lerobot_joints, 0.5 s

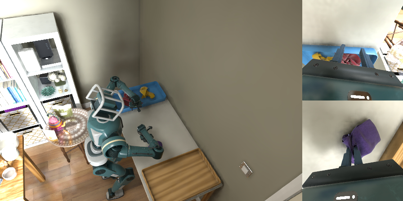R joints 76 19 -106 112 -126 98 53, 386 -86 791, 32 -32 -89, 63 -63 45, 9. L joints 83 58 -86 130 -101 104 -29, 353 258 912, 4 25 -97, -99 17 0, 46. Torso joints 355. Base. Camera -39 -993 2451, 28 62 -73, 93 -36 4
{"right_j1.pos": 76.1, "right_j2.pos": 18.7, "right_j3.pos": -105.9, "right_j4.pos": 112.1, "right_j5.pos": -126.4, "right_j6.pos": 98.2, "right_j7.pos": 53.1, "right_grip.pos": 9, "left_j1.pos": 83.5, "left_j2.pos": 58.4, "left_j3.pos": -86.4, "left_j4.pos": 129.8, "left_j5.pos": -101.2, "left_j6.pos": 103.8, "left_j7.pos": -29.4, "left_grip.pos": 42, "t1.pos": 354.7, "forward.pos": 0.0, "left.pos": 0.0, "turn_left.pos": 0.0}

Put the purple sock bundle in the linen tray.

{"right_j1.pos": 81.0, "right_j2.pos": 25.1, "right_j3.pos": -98.8, "right_j4.pos": 115.4, "right_j5.pos": -117.3, "right_j6.pos": 97.5, "right_j7.pos": 46.7, "right_grip.pos": 5, "left_j1.pos": 83.5, "left_j2.pos": 58.4, "left_j3.pos": -86.4, "left_j4.pos": 129.8, "left_j5.pos": -101.2, "left_j6.pos": 103.8, "left_j7.pos": -29.4, "left_grip.pos": 42, "t1.pos": 354.8, "forward.pos": 0.0, "left.pos": 0.0, "turn_left.pos": 0.0}
